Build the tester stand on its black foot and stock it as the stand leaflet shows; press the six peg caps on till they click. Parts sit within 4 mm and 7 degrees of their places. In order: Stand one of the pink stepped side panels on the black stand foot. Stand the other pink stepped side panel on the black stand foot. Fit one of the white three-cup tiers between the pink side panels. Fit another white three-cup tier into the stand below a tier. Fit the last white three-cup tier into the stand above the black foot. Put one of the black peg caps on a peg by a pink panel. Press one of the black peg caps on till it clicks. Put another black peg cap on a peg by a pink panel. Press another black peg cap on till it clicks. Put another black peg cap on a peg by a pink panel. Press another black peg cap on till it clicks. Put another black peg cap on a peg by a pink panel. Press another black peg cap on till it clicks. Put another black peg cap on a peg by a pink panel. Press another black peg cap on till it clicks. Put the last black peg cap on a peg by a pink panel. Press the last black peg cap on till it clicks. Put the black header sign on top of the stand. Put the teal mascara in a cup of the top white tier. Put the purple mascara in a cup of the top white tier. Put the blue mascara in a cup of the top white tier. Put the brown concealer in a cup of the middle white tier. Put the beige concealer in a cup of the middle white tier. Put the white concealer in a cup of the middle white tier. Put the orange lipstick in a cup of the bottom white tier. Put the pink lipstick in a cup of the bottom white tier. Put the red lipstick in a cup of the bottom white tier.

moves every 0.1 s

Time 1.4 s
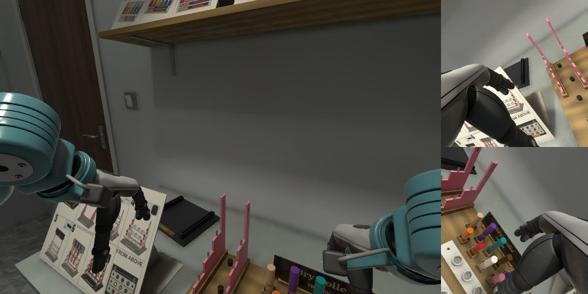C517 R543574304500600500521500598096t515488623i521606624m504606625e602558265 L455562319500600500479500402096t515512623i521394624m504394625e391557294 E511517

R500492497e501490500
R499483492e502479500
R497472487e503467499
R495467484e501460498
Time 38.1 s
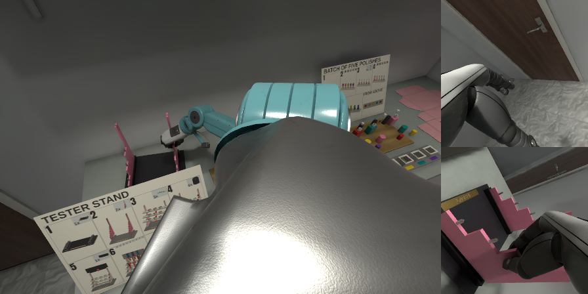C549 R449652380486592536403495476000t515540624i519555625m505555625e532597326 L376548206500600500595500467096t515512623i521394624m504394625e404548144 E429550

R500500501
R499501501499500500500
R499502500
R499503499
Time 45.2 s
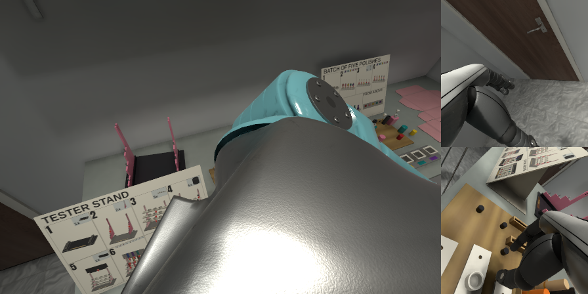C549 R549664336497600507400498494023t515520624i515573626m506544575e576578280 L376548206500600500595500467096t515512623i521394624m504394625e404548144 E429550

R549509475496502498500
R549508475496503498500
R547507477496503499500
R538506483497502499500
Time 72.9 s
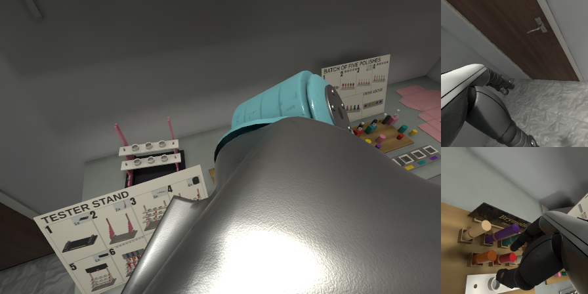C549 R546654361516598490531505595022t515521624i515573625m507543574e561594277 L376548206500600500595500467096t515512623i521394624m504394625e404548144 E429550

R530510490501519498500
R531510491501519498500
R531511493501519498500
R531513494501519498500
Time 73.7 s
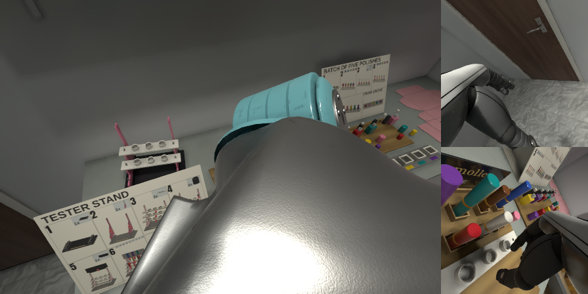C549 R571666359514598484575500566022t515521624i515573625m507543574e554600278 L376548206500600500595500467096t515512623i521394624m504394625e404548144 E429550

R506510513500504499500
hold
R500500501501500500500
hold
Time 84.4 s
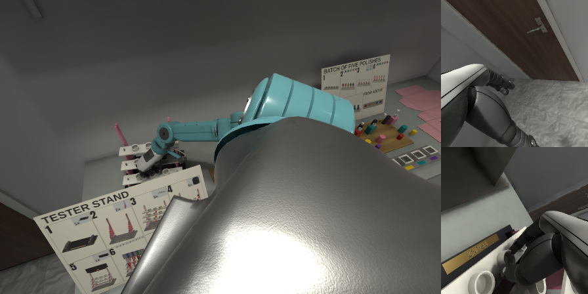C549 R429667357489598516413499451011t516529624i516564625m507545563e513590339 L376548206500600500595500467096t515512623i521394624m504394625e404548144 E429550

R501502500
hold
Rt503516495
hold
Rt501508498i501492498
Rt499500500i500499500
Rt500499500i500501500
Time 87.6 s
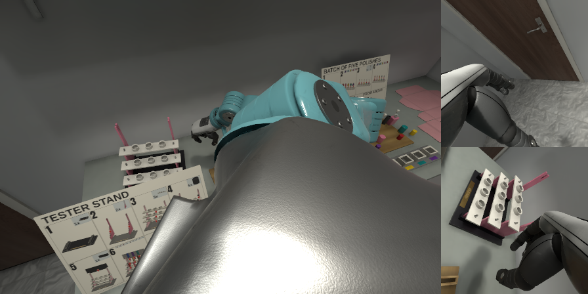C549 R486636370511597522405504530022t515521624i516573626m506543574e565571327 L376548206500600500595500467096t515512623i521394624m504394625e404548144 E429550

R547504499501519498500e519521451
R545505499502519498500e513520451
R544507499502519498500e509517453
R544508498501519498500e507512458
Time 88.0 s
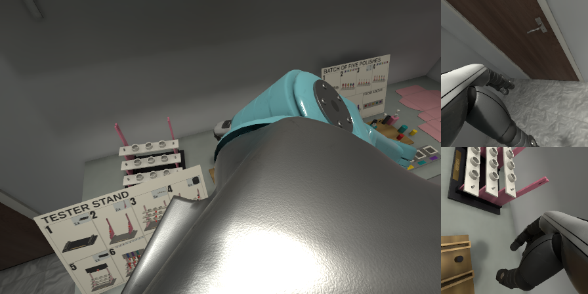C549 R505638370519596519416505555022t515521624i516573626m506543574e572579306 L376548206500600500595500467096t515512623i521394624m504394625e404548144 E429550

R544509497501519498500
R543511496501519498500
R542513495502518498500
R542512495502518498500
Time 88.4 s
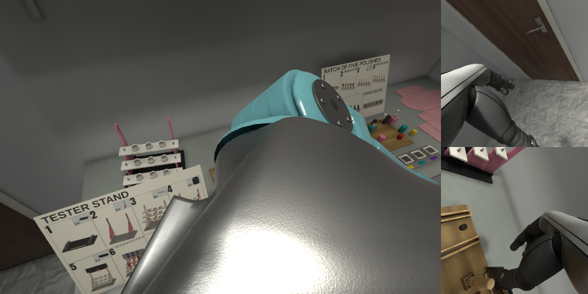C549 R524643368526595515434506575022t515521624i516573626m506543574e573582291 L376548206500600500595500467096t515512623i521394624m504394625e404548144 E429550

R542511494501519498500e500502472
R542510494501519498500e499501475
R543510494501519498500
R543511493502519498500
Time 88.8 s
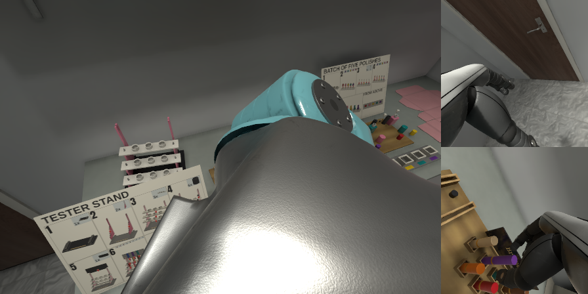C549 R542647365531595508458506591022t515521624i516573626m506543574e573583280 L376548206500600500595500467096t515512623i521394624m504394625e404548144 E429550

R542511493502519499500
R541511495502519499500
R541511496501518498500
R543512496501518498500
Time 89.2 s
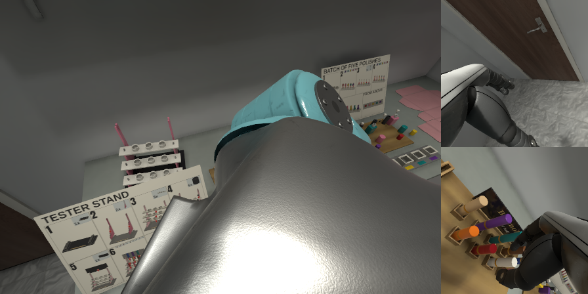C549 R560652362534594501484504599022t515521624i516573626m506543574e569586272 L376548206500600500595500467096t515512623i521394624m504394625e404548144 E429550

R543511495501519498500e495504494
R543512494501519498500e500500499
R544513495502519498500e499502501
R547513495502519498500
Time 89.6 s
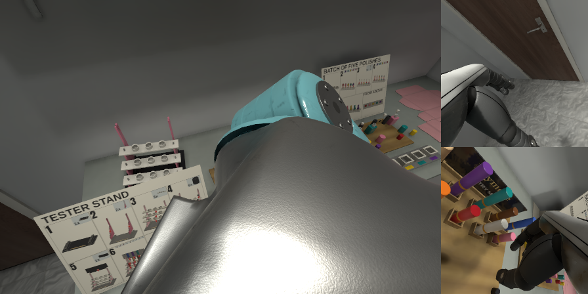C549 R579657360535593493512502599022t515521624i516573626m506543574e568587271 L376548206500600500595500467096t515512623i521394624m504394625e404548144 E429550

R549514494501519498500
R549516494501518498500
R546520494502517498500
R533521496501513499500
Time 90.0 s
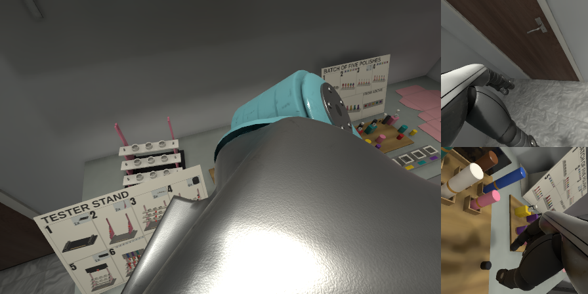C549 R598665356534593486537500593022t515521624i516573626m506543574e566590274 L376548206500600500594500467096t515512623i521394624m504394625e404548144 E429550

R518520499501508499500
R507512501
R501505500
hold
hold
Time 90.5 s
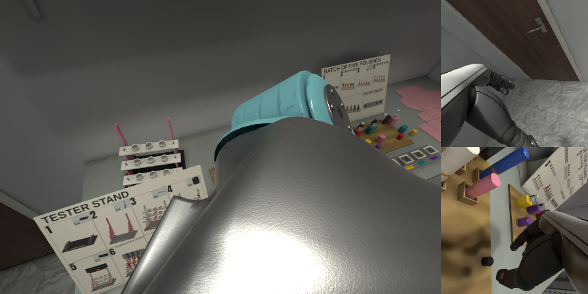C549 R601669356535593485541499591022t515521624i516573626m506543574e563593277 L376548206500600500595500467096t515512623i521394624m504394625e404548144 E429550

hold
R500506500t500504500i500495500
R501511499
R500518500t500504500i500495500
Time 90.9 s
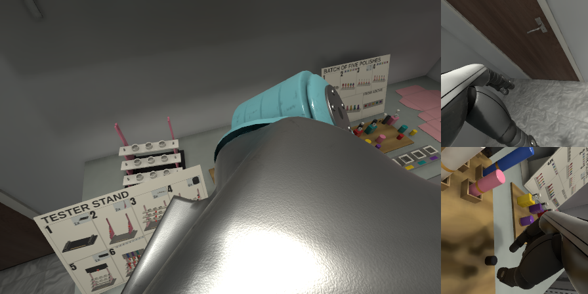C549 R602672356534593485541499591017t515524624i516570626m506543574e563593278 L376548206500600500595500467096t515512623i521394624m504394625e404548144 E429550

R500522501i500497499
R500519501t500507499i500492498m500500499
R500513500499500500500t500499500i500499500m500500501
R499507500t500505499i500495499m500500499
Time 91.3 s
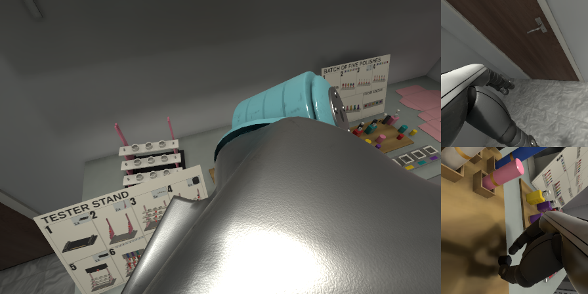C549 R601679356534593484541500591012t515527624i516565625m506543574e560596282 L376548206500600500595500467096t515512623i521394624m504394625e404548144 E429550

Rt499498501i499503501m500500501
R500500500t500499501
hold
Rt500499500
R500500499t500506500i500495500
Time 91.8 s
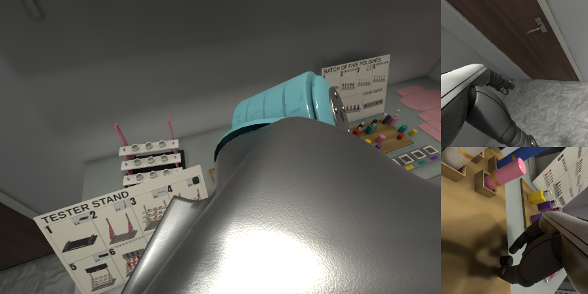C549 R601679357534593484541500591014t515526625i515567625m506543574e559596282 L376548206500600500595500467096t515512623i521394624m504394625e404548144 E429550

R500501498
R500501498i500494500
Rt500505500i501494500
Rt500505500i501494500
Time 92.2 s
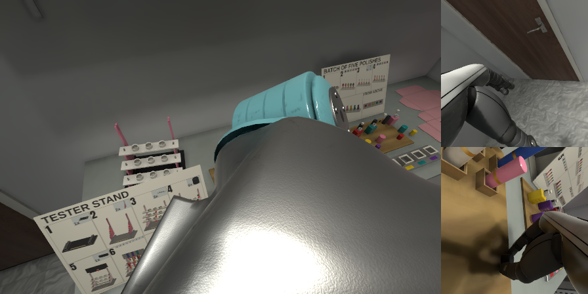C549 R601680356534593484541500591005t515532625i516561626m506543574e559596282 L376548206500600500595500467096t515512623i521394624m504394625e404548144 E429550

Rt500501500i500497500
Rt500504498i500495498m500500499
Rt501508497i501492497m500500497
Rt501512496i502490496
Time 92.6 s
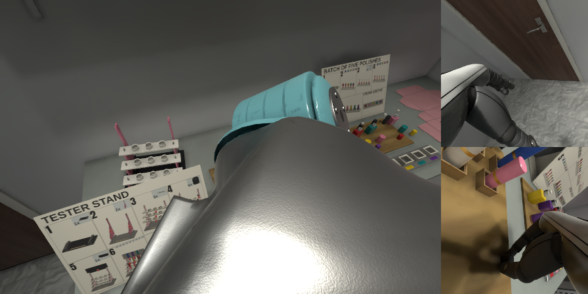C549 R601680356534593484541500591003t515533624i516559625m506544573e559596282 L376548206500600500595500467096t515512623i521394624m504394625e404548144 E429550

R500498500m500500497
R500492500i502490497m500500497
R498484500i501490497m500500497
R490477500500498500500m500500497
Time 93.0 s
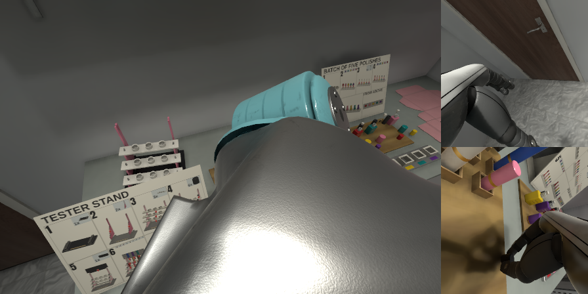C549 R601676356534593484541500591002t515534624i516559625m506544569e561595280 L376548206500600500595500467096t515512623i521394624m504394625e404548144 E429550

R479473502500494500500
R466472503500491500500m500500497
R457473503500489500500e508489484
R452474503500488501500m500500497e512486489
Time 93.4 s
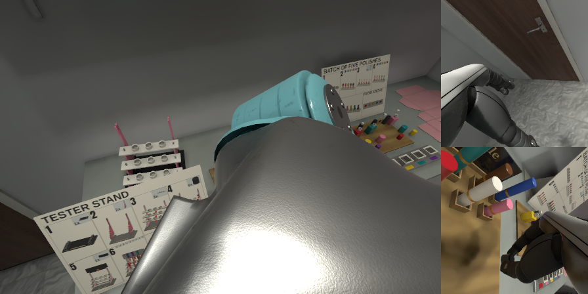C549 R588665357536592489530500595002t515534624i516559625m506544566e563592272 L376548206500600500595500467096t515512623i521394624m504394625e404548144 E429550

R452475504500487501500e516484495
R451474504500487500500m500501497e515485500
R451473504499487500500
R450472506499487501500
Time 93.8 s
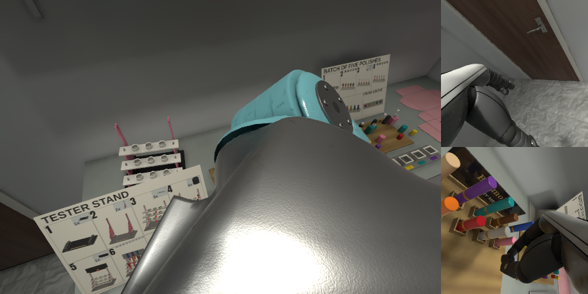C549 R565652359538593497509500600003t515534624i516559625m506545563e569586271 L376548206500600500595500467096t515512623i521394624m504394625e404548144 E429550

R450472507500487501500
R449472506500487500500
R448472504500486500500e503500516
R449472503500486500500
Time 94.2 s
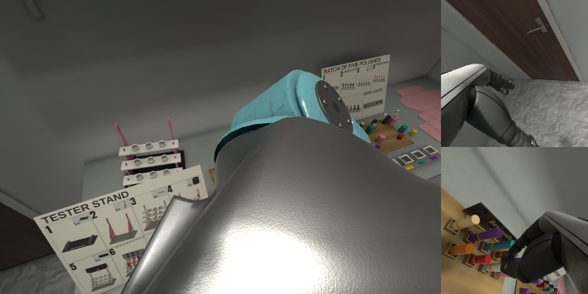C549 R546641362538593503492499600003t515534624i516559625m506545563e569586275 L376548206500600500595500467096t515512623i521394624m504394625e404548144 E429550

R450473503499487500500
R450475504499487501500
R451477505500487501500
R450478505500486500500e487512530
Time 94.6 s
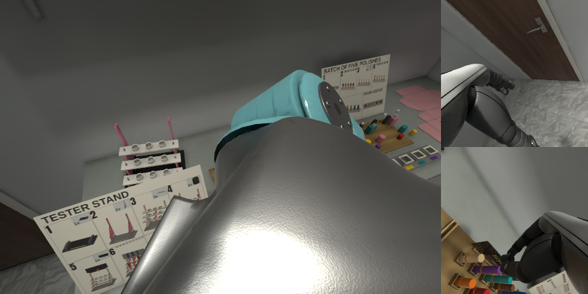C549 R525631364536593510473500596003t515534624i516559625m506545563e568589286 L376548206500600500595500467096t515512623i521394624m504394625e404548144 E429550

R448479505500486500500
R447481505500486500500
R447485506500486500500
R446490506499486500500
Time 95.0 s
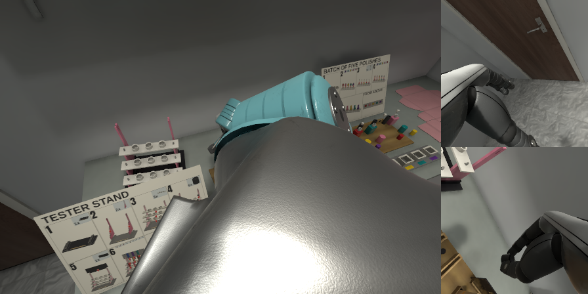C549 R503623366534592518454500589003t515534624i516559625m506545563e559594301 L376548206500600500595500467096t515512623i521394624m504394625e404548144 E429550

R446496505499486501500
R445502506500485501500e472505533
R446508507500485501500e472503530
R448517508500486500500
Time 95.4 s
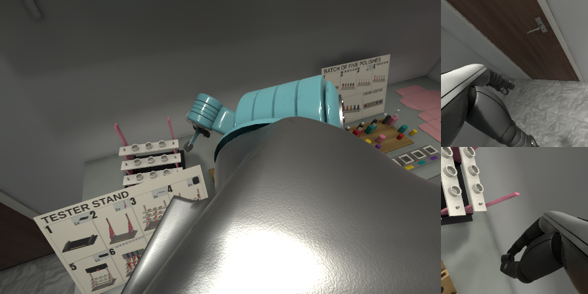C549 R479623369529593524436500577003t515534624i516559625m506545563e547597316 L376548206500600500595500467096t515512623i521394624m504394625e404548144 E429550

R451525508500487501500
R454529509500487501500
R456530512500488501500
R459529516500490501500
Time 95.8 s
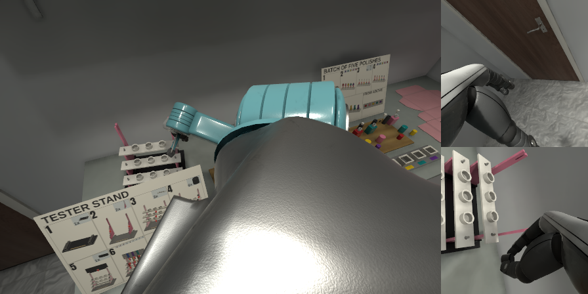C549 R459634374525592529423501564003t515534624i516559625m506545563e534599322 L376548206500600500595500467096t515512623i521394624m504394625e404548144 E429550

R464527519500491501500
R475521520500494501500
R486514517
R495507510
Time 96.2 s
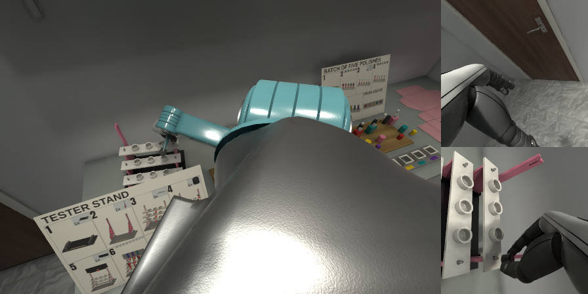C549 R448643382522592531418501557003t515534624i516559625m506545563e525599326 L376548206500600500595500467096t515512623i521394624m504394625e404548144 E429550

R499502503500499501500
hold
hold
hold
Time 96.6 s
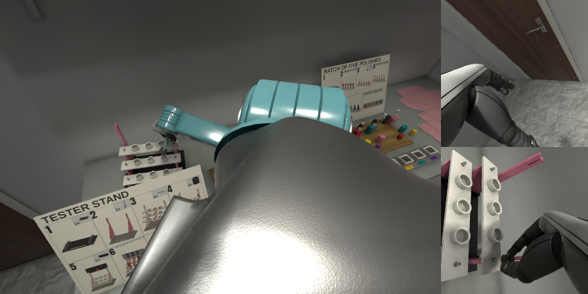C549 R448643382521593531418500557003t515534624i516559625m506545563e524598327 L376548206500600500595500467096t515512623i521394624m504394625e404548144 E429550

R500505502
R501509504
R501509503
R499506501
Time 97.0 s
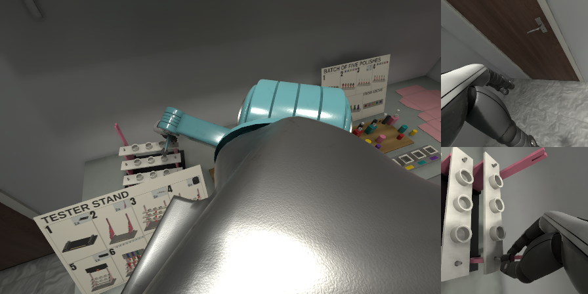C549 R448646384521593531418500557003t515534624i516559625m506545563e524599326 L376548206500600500595500467096t515512623i521394624m504394625e404548144 E429550

R499506500
R500506500
R500507500
R500507500
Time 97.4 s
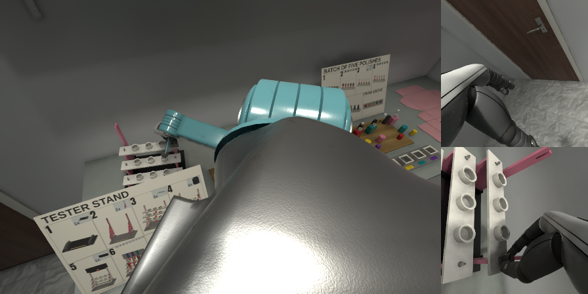C549 R448649384521593531418500557003t515534624i516559625m506545563e524599326 L376548206500600500595500467096t515512623i521394624m504394625e404548144 E429550

R500504500
R500501500
hold
hold
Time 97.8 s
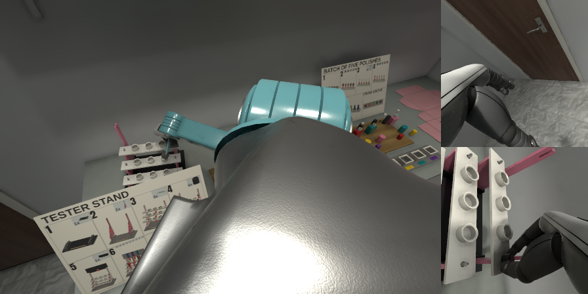C549 R448650384521593531418500557003t515534624i516559625m506545563e523599325 L376548206500600500595500467096t515512623i521394624m504394625e404548144 E429550

Rt501505499i501495499
Rt501500500i500499500
Rt500499500i500501500
Rt500498500i500502500
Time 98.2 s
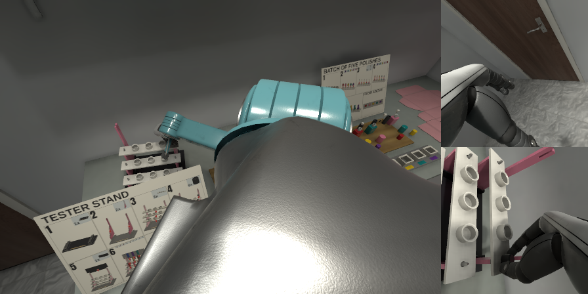C549 R448650384521593531418500557005t516532624i516560626m506545563e523599325 L376548206500600500595500467096t515512623i521394624m504394625e404548144 E429550

Rt500498500
Rt500498500i500503500
Rt500495500i500506500m500499504
hold
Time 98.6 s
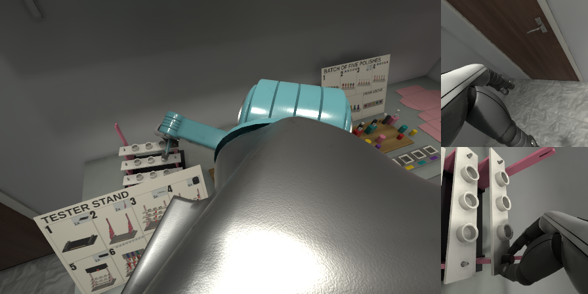C549 R448650384521593531418500557011t515529624i516565626m506544565e523599325 L376548206500600500595500467096t515512623i521394624m504394625e404548144 E429550

Rm500499508
Rm500500505
Rm500501504
Rm500500502
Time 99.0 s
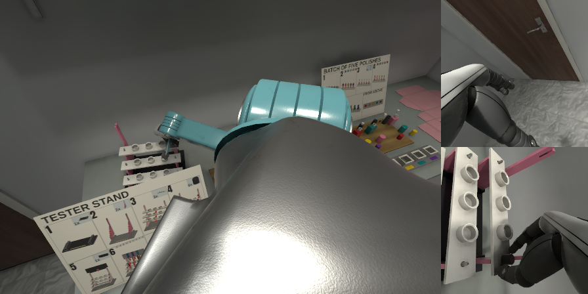C549 R448650384521593531418500557014t515527624i516567626m506544571e523599325 L376548206500600500595500467096t515512623i521394624m504394625e404548144 E429550

R500497500m500500502
R500493500m500500502
R500489501m500500502
R499488501m500500502
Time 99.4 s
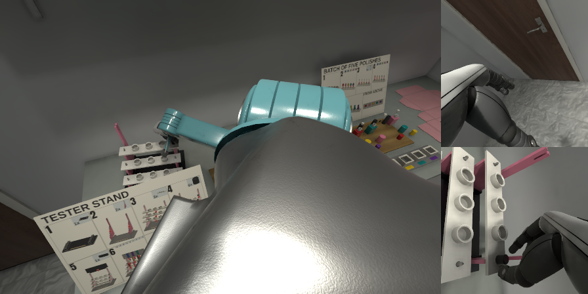C549 R448646384521593531418500557014t515527624i516567626m506544573e524599326 L376548206500600500595500467096t515512623i521394624m504394625e404548144 E429550

R493491504
R486496509
R485501509
R490504505
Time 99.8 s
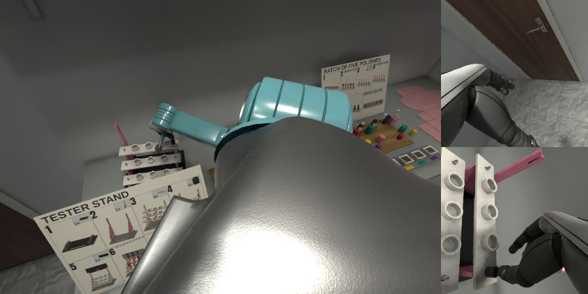C549 R443645387521593531418500557014t515527624i516567626m506544574e519598328 L376548206500600500595500467096t515512623i521394624m504394625e404548144 E429550

R496506501
R500507500
R501509500
R501510500
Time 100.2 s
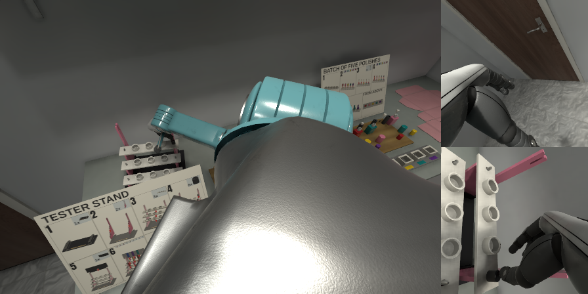C549 R442646387521593532418500557014t512526624i516567626m506544574e517598329 L376548206500600500595500467096t515512623i521394624m504394625e403548144 E429550

R502510500
Rt504500501
Rt505500501
Rt506500501
Rt507500501
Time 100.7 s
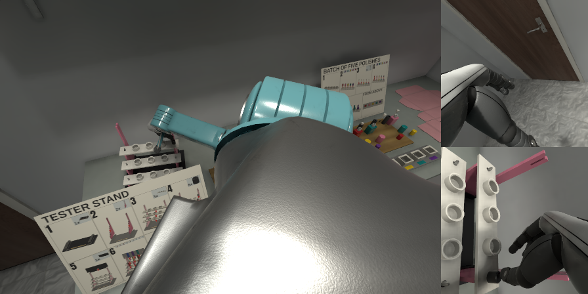C549 R442646387521592531418500557015t511526624i516567626m506544574e517599329 L376548206500600500595500467096t515512623i521394624m504394625e403548144 E429550

Rt508500501
R502511500
R502513500t508501500
Rt509501500
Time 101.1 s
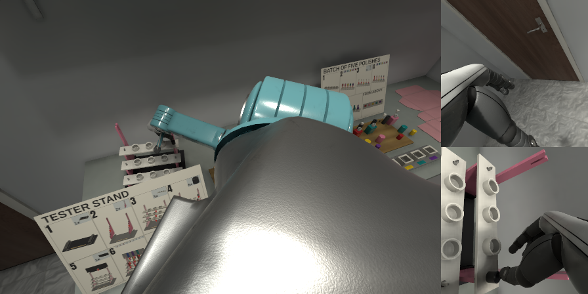C549 R441646388522592532418500557014t512526624i516567626m506544574e516599329 L376548206500600500595500467096t515512623i521394624m504394625e403548144 E429550

hold
Rt510500501
hold
Rt511500501
R503508500
R503501500t512500501
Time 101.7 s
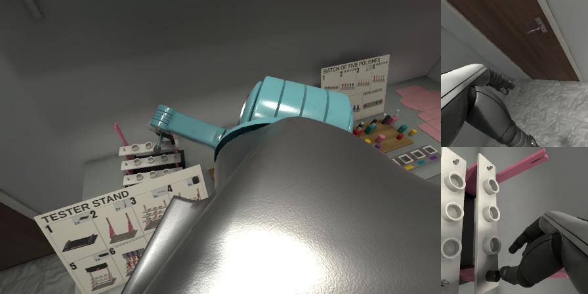C549 R442646387522592532418500557013t514528624i516567626m506544574e517598329 L376548206500600500595500467096t515512623i521394624m504394625e403548144 E429550

R502490497
R502478492t508497500
R504468486t498498500
R508465478500499500500t492499500
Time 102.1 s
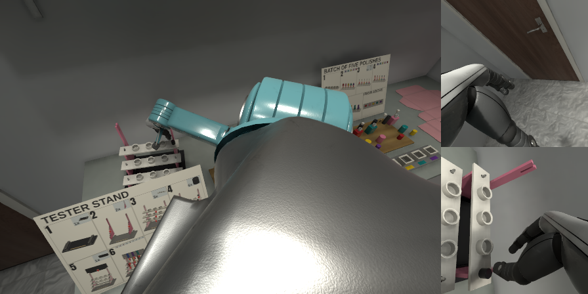C549 R443638384521593531418500557014t524526625i516567626m506544574e520598329 L376548206500600500595500467096t515512623i521394624m504394625e404548144 E429550

R516469475498494500500t492500500
R527478475497488499500
R537486477496484498500
R541492480495482498500
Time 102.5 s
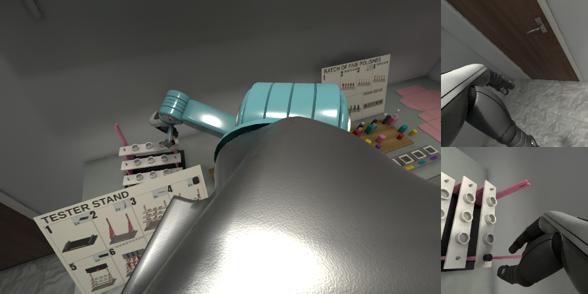C549 R453628373517593531410502544014t516526625i516567626m506544574e535594329 L376548206500600500594500467096t515512623i521394624m504394625e404548144 E429550

R541497483495481498500t499500500
R540501485495481498500
R538503486494481498500
R537504486494481498500
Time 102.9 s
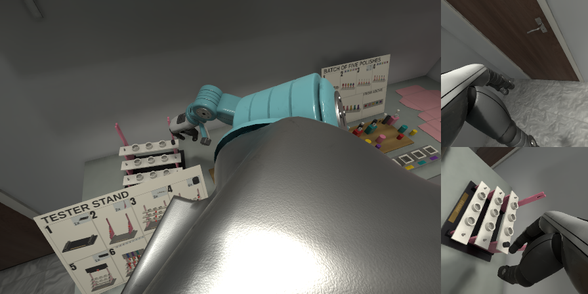C549 R469628367512595528402507517014t515526625i516567626m506544574e555584326 L376548206500600500594500467096t515512623i521394624m504394625e404548144 E429550

R536506484495481499500
R535509482495482499500
R533511479495482498500e522490480
R531513478495482498500e515503473
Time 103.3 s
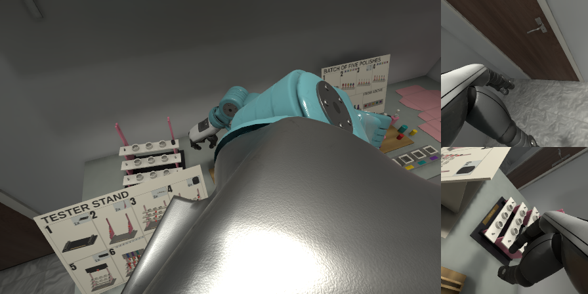C549 R484631359506597524401509490014t515526625i516567626m506544574e567575320 L376548206500600500595500467096t515512623i521394624m504394625e404548144 E429550

R529515476495481499500e510509471
R528517476495481499500e507510473
R527518475496481498500e504511474
R527520474496481498500e505505480
